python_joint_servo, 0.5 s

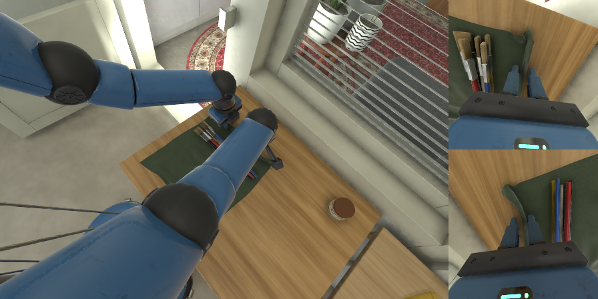R joints -17 33 38 -4 -57 -73, 626 -67 25, 24 1 -97, -97 -2 -24, 22. L joints -16 32 40 -5 -58 -69, 623 74 26, 24 1 -97, 97 5 24, 22. Torso joints 785. Base. Camera 293 -200 679, 35 27 -90, 76 -65 9
right.servo_j([-0.290, 0.569, 0.659, -0.073, -0.994, -1.268])
right.gripper.move(0.022)
left.servo_j([-0.287, 0.551, 0.694, -0.091, -1.018, -1.196])
left.gripper.move(0.022)
torso.move(0.785)
base.move(0.000, 0.000, 0.000)

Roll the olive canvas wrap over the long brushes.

right.servo_j([-0.291, 0.581, 0.621, -0.075, -0.968, -1.264])
left.servo_j([-0.286, 0.563, 0.654, -0.092, -0.990, -1.193])
